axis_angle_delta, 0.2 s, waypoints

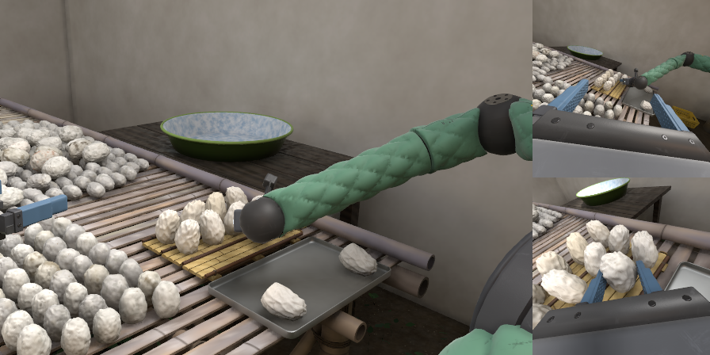R 941 19 72, 82 -41 -41, -44 -90 2, 51. L 669 518 303, 58 -81 -7, -81 -58 1, 110. Camera -47 557 561, 83 -46 -32, -48 -88 4

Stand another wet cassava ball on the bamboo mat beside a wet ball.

right position: 0.0 0.0 -0.5; rotation: 0.69 -0.55 -0.47 0.8; gripper: 4.9
left position: 0.0 0.0 0.1; rotation: 0.46 -0.59 0.66 0.1
